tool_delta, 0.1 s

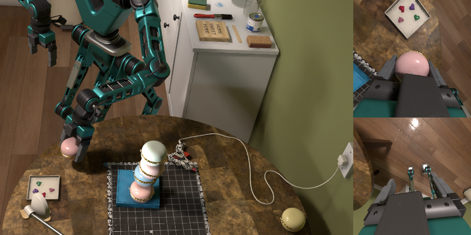R -355 1180 1512, 0 100 0, -78 0 62, 94. L -198 1299 1158, -24 94 -24, -70 1 71, 78. Camera 1368, 9 68 72, 99 -13 0

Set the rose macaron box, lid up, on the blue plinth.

R500500500 L498498498500500499486
